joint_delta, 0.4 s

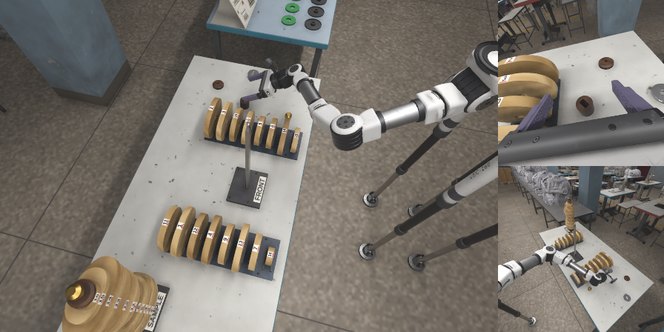R joints -32 73 104 91 -11 -62 91, 928 -130 111, 85 4 -52, 5 -100 0, 105. Torso joints 673. Base. Camera 706 735 1057, 12 -47 -88, -97 -25 1

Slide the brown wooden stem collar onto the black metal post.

R514473516422487581519458 B500500500
